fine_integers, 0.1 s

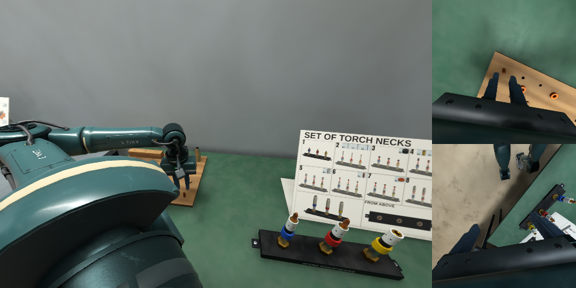R 300 -185 341, 0 0 -100, 0 100 0, 110. L 239 437 71, 0 -1 -100, -81 59 -1, 23. Base. Head 50 32. Camera 87 69 488, 55 65 -53, 77 -64 0
29997,-18497,34084,-3,31414,-1,11000,23929,43720,7053,14262,-27990,117,2326,0,0,0,8713,5575

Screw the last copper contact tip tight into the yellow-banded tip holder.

29997,-18497,34086,-2,31414,0,11000,23929,43720,6453,14256,-27997,119,2326,8,-7,-4,8704,5575
